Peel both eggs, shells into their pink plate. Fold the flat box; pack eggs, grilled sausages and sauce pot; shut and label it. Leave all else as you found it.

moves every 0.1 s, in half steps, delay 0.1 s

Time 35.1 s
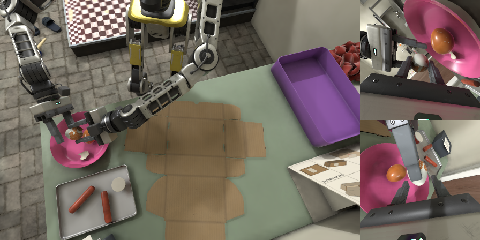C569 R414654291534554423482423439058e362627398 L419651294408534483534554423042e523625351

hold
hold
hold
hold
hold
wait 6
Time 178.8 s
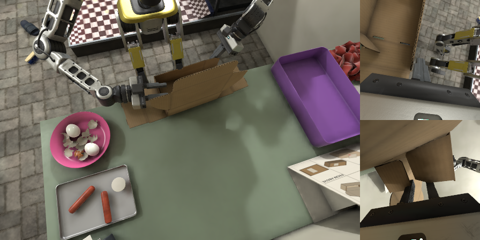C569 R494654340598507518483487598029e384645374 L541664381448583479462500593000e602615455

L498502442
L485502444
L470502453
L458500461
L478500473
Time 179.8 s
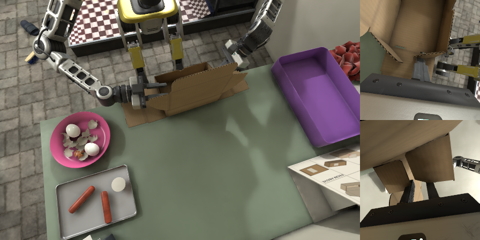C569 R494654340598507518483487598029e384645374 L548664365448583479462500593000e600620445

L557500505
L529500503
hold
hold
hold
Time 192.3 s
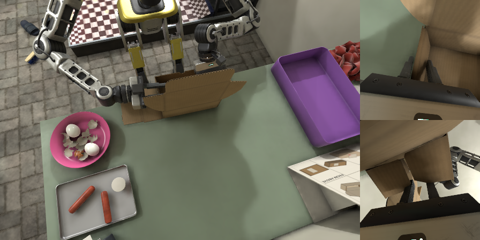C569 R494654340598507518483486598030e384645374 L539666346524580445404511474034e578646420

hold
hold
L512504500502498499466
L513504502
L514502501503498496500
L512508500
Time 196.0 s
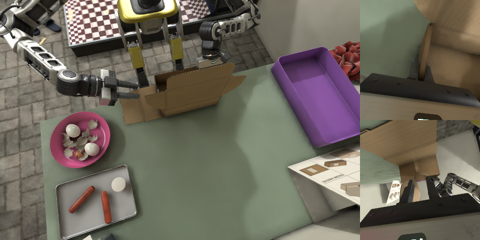C569 R468652336585550517481500598030e368622375 L540668351517581444404500471009e580648427

L493506517500498500500
R502500499500500500500 L493506515500498500500
L495506512500498500500
hold
R500502500
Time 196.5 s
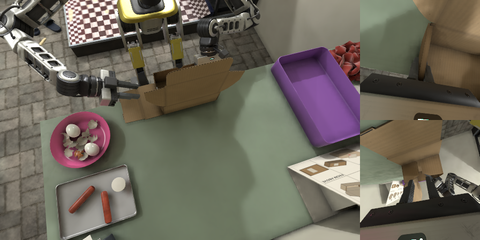C569 R468652335585550518480499598030e368622374 L539668354519581444405500469009e580649429

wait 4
R501500502
hold
hold
R500500500
hold
R502504499499500503540
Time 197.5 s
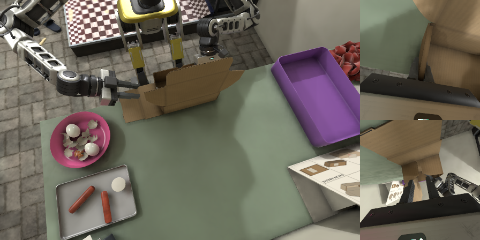C569 R468652336585550518480499598030e368622374 L539668354519581444405500469009e580649429

R505526497496500514540
R511548496496502525540
R515556494494502531525
R519552497493502529500
R534532504494502519500
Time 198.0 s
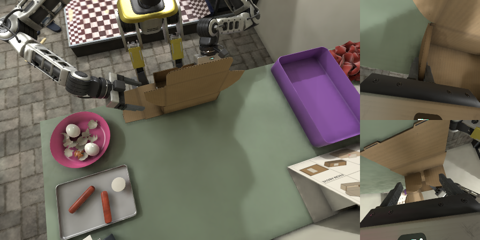C569 R471661335575565515481500598094e371623371 L539668354519581444405500469009e580649429

R552512515498500508500
R562502521
R563500520e536504474
R561500519 Le504496500
R556498519
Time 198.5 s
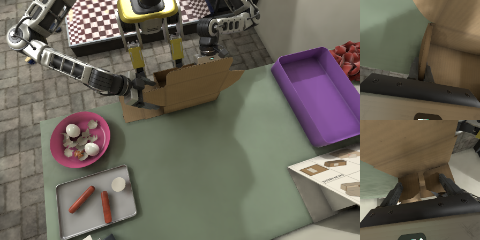C569 R485664339570570514481500598094e380625364 L539668354519581444405500469009e580649429

R553498519
R553500521
R548500517
R536500512
R490500494
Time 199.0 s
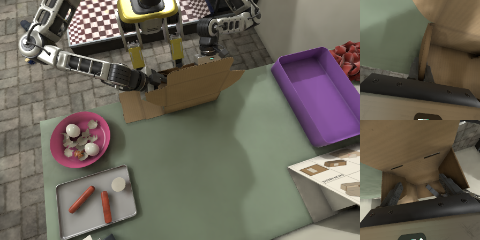C569 R498664343571570514481500598094e391627359 L539668354519581444405501468009e581648428

R443500479
R416498471
R414494472
R416492471
R421494472
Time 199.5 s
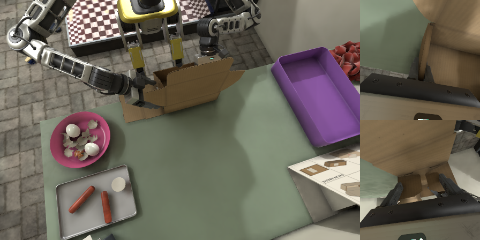C569 R479663337571569513481500598094e378624366 L539668354519581444405501469009e581648428

R449496482
hold
hold
hold
hold
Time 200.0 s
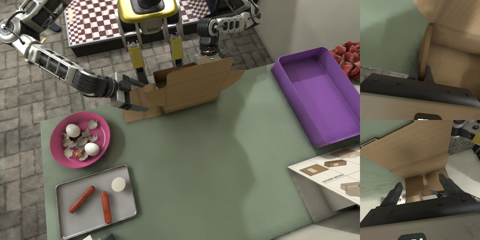C569 R473662335571569514481500598094e374623368 L539668354519581444405501469009e581648428

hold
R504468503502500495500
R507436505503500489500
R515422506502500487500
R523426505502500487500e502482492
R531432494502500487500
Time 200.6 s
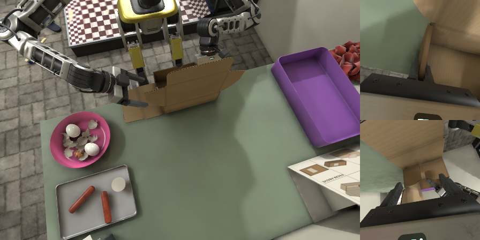C569 R475649336576564514481500598094e374620367 L539668354519581444405501469009e581648428

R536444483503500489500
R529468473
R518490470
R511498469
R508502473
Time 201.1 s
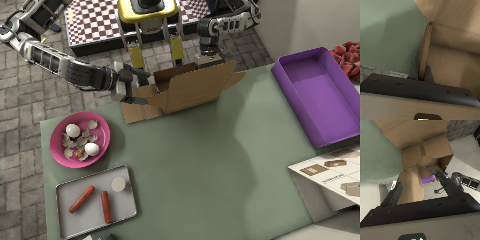C569 R482640331579559516481499598094e380620362 L539668355519581445405500468012e581648428

R507500483
R500500496
R485504522
R466510546499504498500
R444520556499522498500
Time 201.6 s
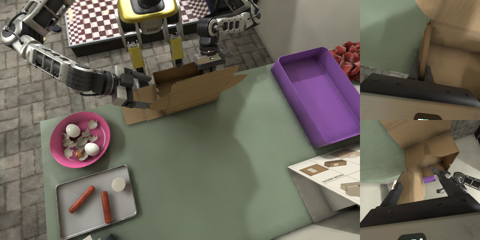C569 R481640330579559515481500598094e380620363 L539668355519581445405501468009e581648428

R434524554501538497500
R454516537501528497500
R483506514
hold
hold
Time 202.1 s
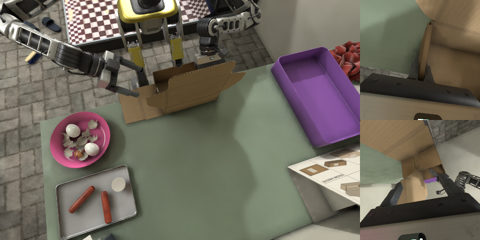C569 R470644340582558499500500600094e363615378 L539668355519581444405500469009e581648428

hold
Re502506499
Re504522503
Re506532503
Re507538505
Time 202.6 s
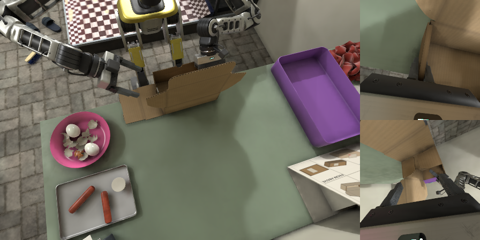C569 R470644340582558500500500600094e364619378 L539668355519581444405500469009e581648428

Re510542506
Re513544507
Re515546506
Re517550507
Re523552508
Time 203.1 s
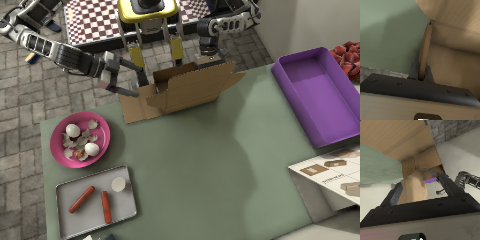C569 R470644340582558500500500600094e367631380 L539668355519581444405500469009e581648428

Re527552508
Re533558510
R500502500498500501466e536562512
R483512511479498500500e501540538
R463522525453496498500e455512577
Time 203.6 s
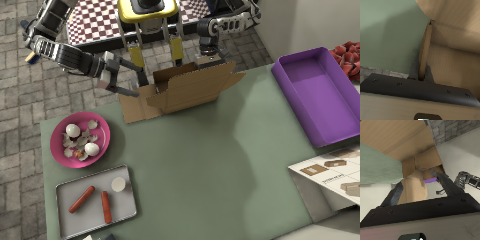C569 R470644341582557499500502600077e374643382 L539668355519581444405500469009e581648428

R451528531439494497500e435494602
R454526532439492497500e455512614
R455526534440492499500e492546632
R451528536437492498500e512552651
R450534534437492498500e519534656
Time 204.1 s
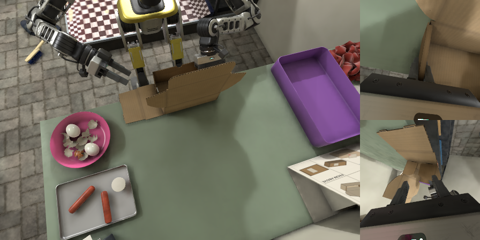C569 R456652350584547472494559581060e366651417 L539668355518581444405500469009e581648428

R454544525437492498500
R464556513437492498500
R472568504440494499500
R478576498442494498500
R479580495440492499500e587546546
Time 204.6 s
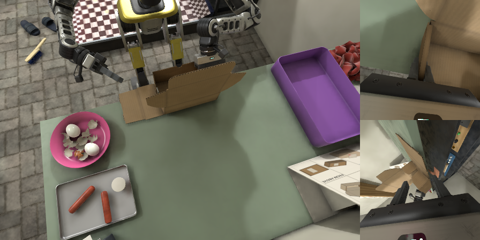C569 R447665354586527458492590542060e375656443 L539668355518581444405500469009e581648428

R480582497440492499500e592548527
R486586499450494500500e578540505
R492588498462496501500
R513560482478496501500
R535524465
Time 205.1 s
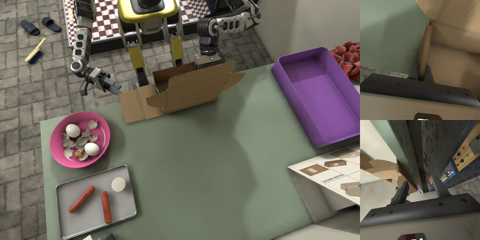C569 R444687352589506455493600498060e397668447 L539668355519581444405500469009e581648428

R546500454
R541492455
R518472467
R496450484
R490438494499502503500
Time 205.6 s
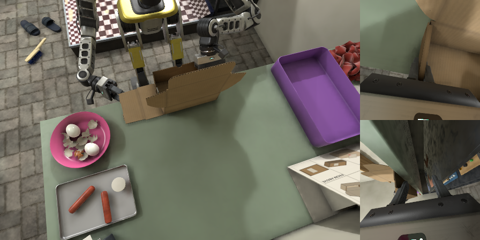C569 R451684343589506455492600497060e399671439 L539668355518581444405500469009e581648428

R497436495497500506500
R507438496497500511500
R512440498495500512500
R511460499498500508500
hold
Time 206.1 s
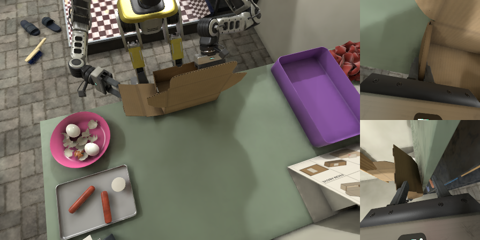C569 R452667342588513455483598495060e390668437 L539668355518581444405499468009e581648429

R502498499
hold
R502498499
R512482498496498509500
R526460497494494522500
R534450495494492526500
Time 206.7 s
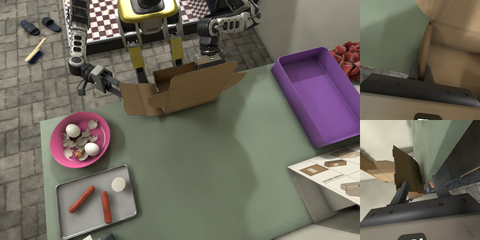C569 R453666342588514455481598494060e389667436 L539668355519581445405500468009e581648428

R538452495494492526500
R540456494495494523500
R545458494495494521500
R550464495495494521500
R554468495495494521500
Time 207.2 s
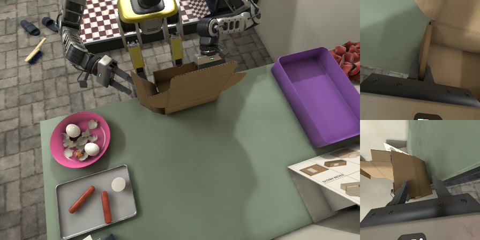C569 R465652340585534460458590486060e383665414 L539668355519581445405500468009e581648428

R556474499498492522500
R558478498500492521500
R561490499498494517500
R564502499497496515500
R563516498493498524500e563504445
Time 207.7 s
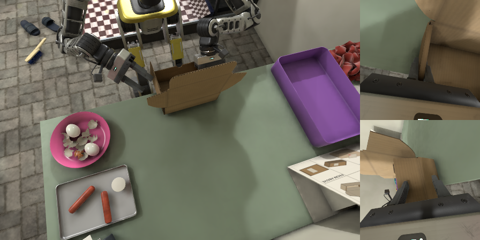C569 R480647340580548464444581481060e392664393 L539668354519581445405500468009e581648428

R558522493488500536500
R543524495486500544500
R526524497485500547500 L496504500
R512522498484500550500
R508522498482500551500
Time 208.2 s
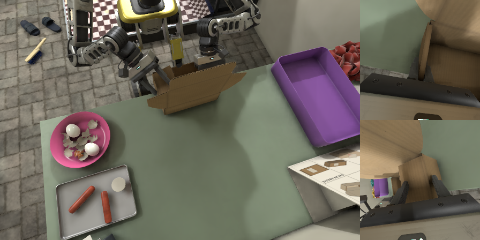C569 R491652339562567459422557474060e405662380 L539668355519581445405500468009e581648428

R506522499482500551500
R505522502486500549500
R504514500490500533500
hold
hold
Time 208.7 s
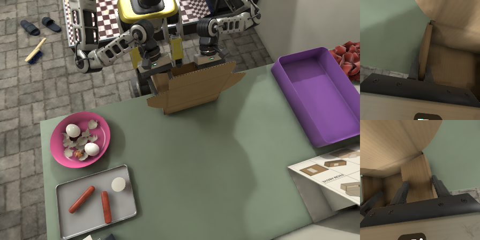C569 R492656339530580448406516469060e417655369 L539668355519581445405500468009e581648428

R495518496497498511480
R491534491492498523500
R492544490492498523500
R500550496497498515500
R499534498
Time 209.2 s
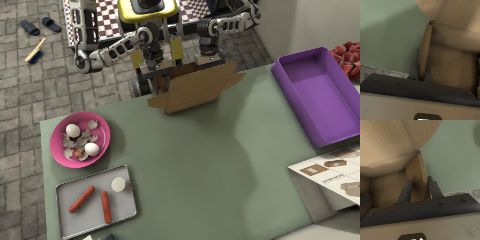C569 R491663337521580444405502468041e417655369 L539668355519581445405501468009e581648428

hold
hold
R499504498500500500497
R499502498500500500509
R502502499
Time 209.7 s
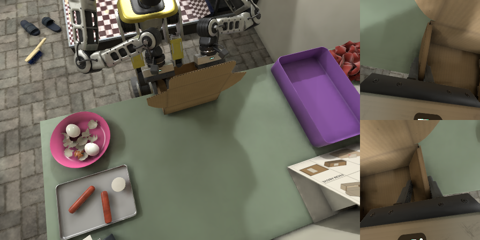C569 R491665337519581444405500468038e417655369 L539668355519581445405501468009e581648428

R499502498499500503494
R491504496496500514500
R482506492492500523500
R485504493493500517500
hold
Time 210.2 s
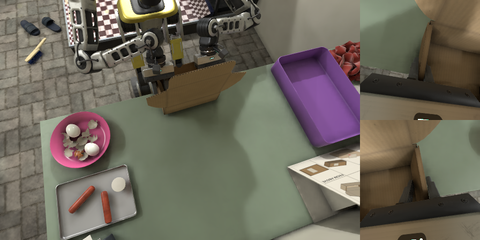C569 R489666336511580441406489467033e418654368 L539668355519581445405500468009e581648428

hold
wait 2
R494502497501502502467
R493502495
R490502494
R494506497
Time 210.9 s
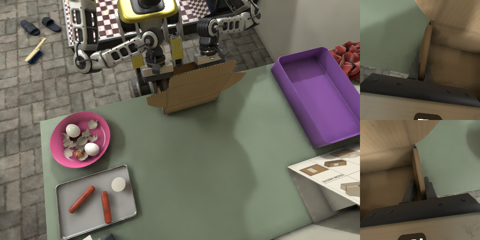C569 R487665336512581442406491467013e416654368 L539668355519581445405500468009e581648428

R497504499
hold
hold
hold
R499510498499502503508
R499512498503502496500
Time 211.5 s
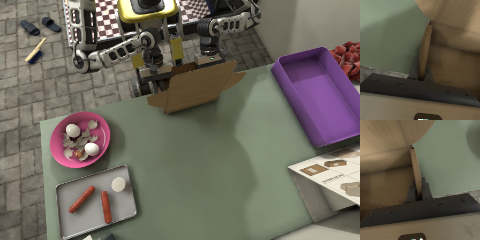C569 R487665336514581443406493467010e415654368 L539668355518581445405500469009e581648428

R501512497502502495500
R501514497502502495500
R499516498502502495500
R499516498503500496500
R499514498
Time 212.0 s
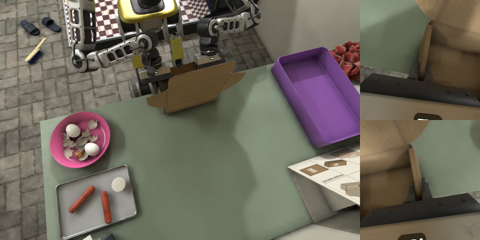C569 R487667336518581444405499468010e413656370 L539668355519581445405501469009e581648428

R499518498502500499500
R499520498
R499522498
hold
hold
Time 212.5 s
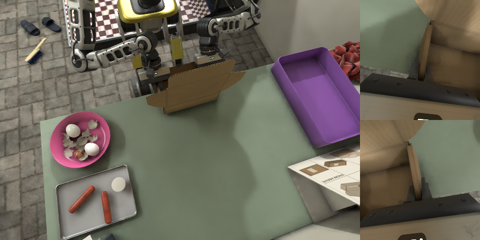C569 R487668336519582446405500468010e413656371 L539668355519580444405501468009e581648428

hold
R500506496496500500490 L497502499
R502498495 L496500497
R504496486 L501500493
R508494477496498497500 L503500485501500502500
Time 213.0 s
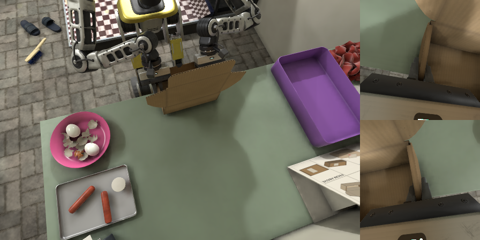C569 R487668335518582446405499468009e413656370 L539668354519580444405500468009e581648428

R515496465e504484486 L510500472
R522496449496496497500 L515500457503498501500
R528498435497496499500 L520502446503498501500
R533498423497496499500 L525502436503496501500
R536498416496494497500 L528502430503496501500
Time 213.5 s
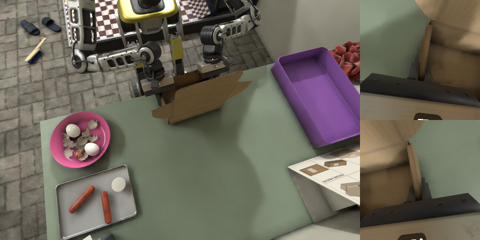C569 R493668321520582447407499464009e417651365 L544667342521581445406500465009e579647422

R537498414496496497500 L529502425500496500500
R536500416495496498500 L529502427500496500500
R536500419496496497500 L526502431500496500500
R531500428496496497500 L524502439
R525500441496498497500 L520502448501498502500
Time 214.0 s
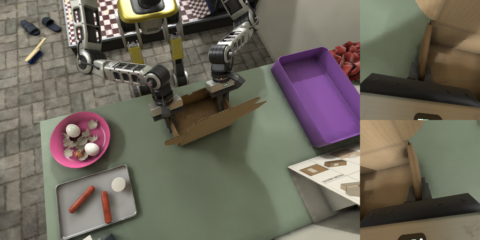C569 R502668300524582448409500458009e427644360 L552667323524581446409500459009e574644412

R518500458 L512502464
R512498473495500498500 L508502477
R507498487 L501502490
hold
L497504499503502501500
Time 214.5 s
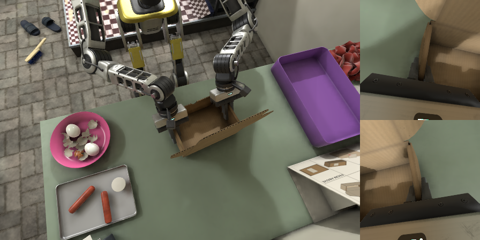C569 R504668294524582448409500458009e431641359 L554667318525580446409500458009e572643409

hold
hold
L500500500500500500500
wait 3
L500500500500500500500
hold
hold
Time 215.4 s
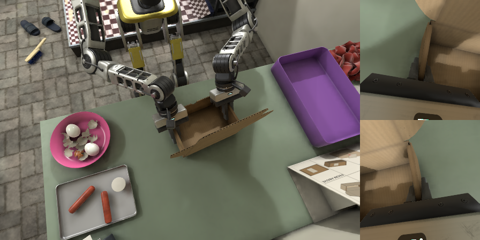C569 R504668294525581447409500458009e431641359 L554667318525580445409500458009e572643409

hold
R500502500500500500527 L500500500500500500527
hold
hold
hold
R499502498
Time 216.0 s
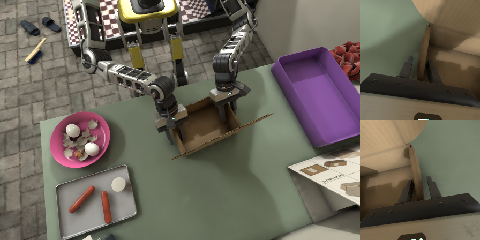C569 R505667294525581447410500457036e431641359 L554667318525580445409500458036e572643409

R492480514 L492480514504502503500
R481446536 L482448537
R469422551 L478424555501502502500
R458420553500500500500 L481422565500504500500
R440438544504498503500 L491430576503510501500
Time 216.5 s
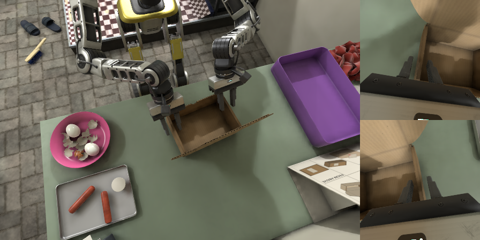C569 R500656302525581447409500458036e427641358 L550656326523581446408500460036e574641410

R417460536507496505500 L501440586504518500500
R402478529510494506500 L510450593504522500500e553476551
R395484525511494508500 L512452594505524502500e568454561
R395486525511494508500 L512452594505524502500e571436568
R395484525511494508500e410476510 L511454594505524502500e560442572
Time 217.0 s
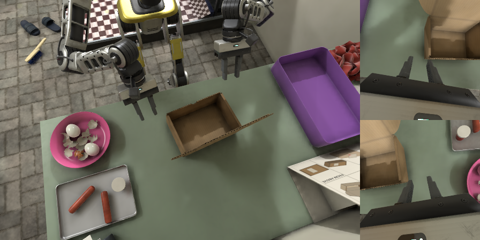C569 R474647311523586455412499453036e406640359 L552640352512583445402500479036e590631424

R395486525513494507500e398460513 L511454594505524502500e547450577
R393486524513496507500e392450520 L512456596507524501500e546440589
R394492526511496508500e399458532 L508468573505516502500e533448573
R394498526511494508500 L503484535503508501500
R395506525513494507500
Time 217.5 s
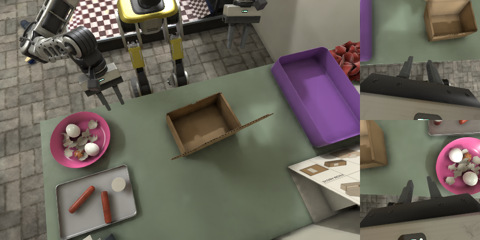C569 R449644318520591463414498449036e385632364 L554630371503585447400500494036e599620441

R397506524512494505500
R395506525510494506500
R394508526511494508500
R394508526511494508500
R395508525510496506500
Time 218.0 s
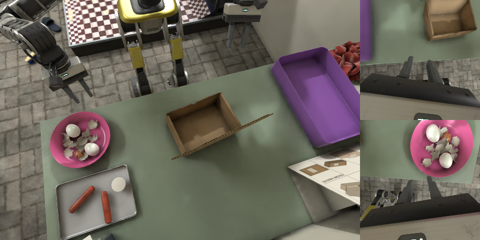C569 R421646325517595474417499444036e363622381 L554630371503585447400500495036e600619442

R404506525510494506500
R411504526508494507500e472348570
R413504525508496507500e491370562
R402506526508498507500
R402508524510496506500
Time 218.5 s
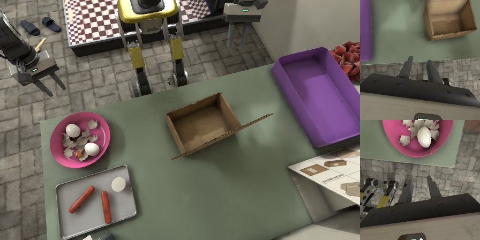C569 R394648333512598483420499440036e352584404 L554630371503585447400500495036e600619442

R436504517
hold
R498500501
hold
hold
hold
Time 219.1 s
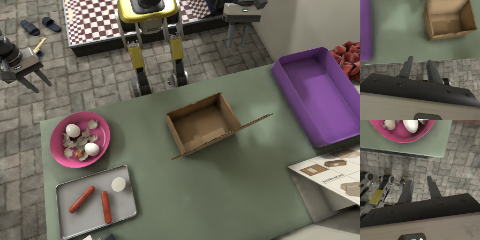C569 R386649335511598486420500439036e352580408 L554630371503585447400500495036e600619442

L501500502
L502498504
hold
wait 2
B504500503
B517500513
